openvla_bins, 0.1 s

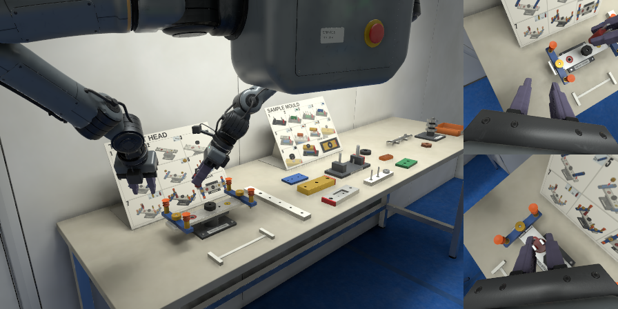R -107 77 1132, -56 79 23, -7 -33 94, 21. L -231 87 961, 0 64 77, 100 -4 3, 34. Base. Camera 618, -3 -94 -33

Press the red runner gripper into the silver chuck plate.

124 143 127 128 125 128 1 128 128 128 128 128 128 93 128 128 128
